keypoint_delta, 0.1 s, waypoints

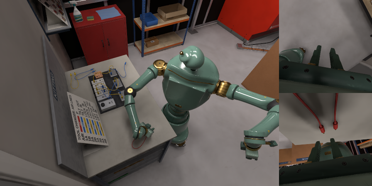R 93 1109 491, 49 72 49, -71 1 70, 28. L 608 873 228, 37 92 -13, -34 0 -94, 26. Base. Camera 2020, 0 80 60, 100 0 0

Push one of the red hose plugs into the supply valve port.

R502506500499502498500501499 L500500500499500501499500501
